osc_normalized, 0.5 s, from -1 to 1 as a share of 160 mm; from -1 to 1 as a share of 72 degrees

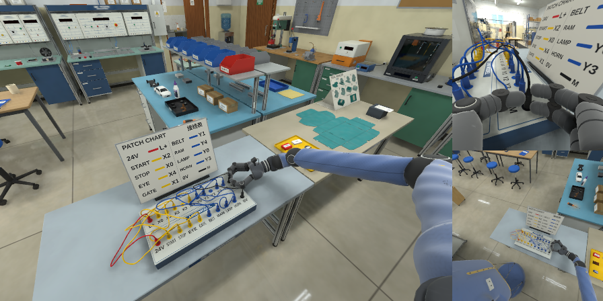R 755 -181 68, 0 97 -24, 100 0 -1, 7, tips 0 -15 158, 15 13 158, -15 15 159. Base. Head -13 38. Camera 141 -27 751, 76 -17 -62, -22 -97 0

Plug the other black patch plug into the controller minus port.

[0.000, -0.007, 0.004, 0.000, 0.000, 0.000, 0.71, 0.000, -0.014, -0.006, 0.000, 0.015, 0.005, 0.000, 0.017, 0.003, 0.000, 0.000, 0.000, 0.000, 0.000]
